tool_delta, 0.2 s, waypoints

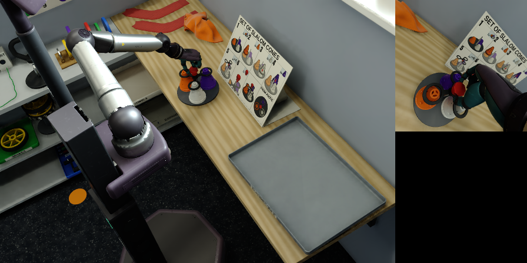R -223 1293 1461, 0 100 -1, 91 0 42, 26, tips 13 19 125, 17 75 126, 6 45 69, -10 41 63, -22 41 56. Base. Camera 1434, -12 76 64, 99 16 0

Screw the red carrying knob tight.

R500500500500500500490t481508500i517492500m500500499r500500500l500500500 B500500500
